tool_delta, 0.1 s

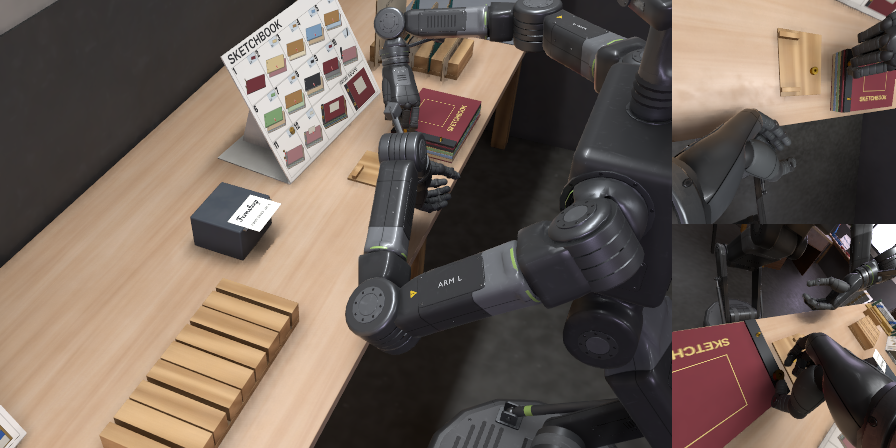R 153 960 1418, 0 100 0, 19 0 -98, 12, tips 17 27 107, 17 66 108, 7 43 74, -10 40 66, -21 39 60. L 216 927 1185, 83 38 41, 51 -82 -25, 18, tips 15 -30 125, 21 -64 126, 4 -63 126, -12 -64 122, -27 -66 109. Base. Camera 1016, 0 66 75, 100 0 0

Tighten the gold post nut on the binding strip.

R500500503500500500499t500501500i500499500m500500500r500500500l500500500 L500500500500500500499t500500500i500500500m500499500r500499500l500500500 B500500500
